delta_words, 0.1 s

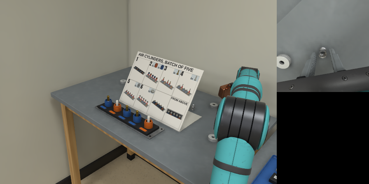R 488 634 1021, 0 100 0, -92 0 -39, 34. Base. Camera 664, 1 43 90, 100 -1 0

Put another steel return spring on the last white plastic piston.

R right 0 close 24 B500500500
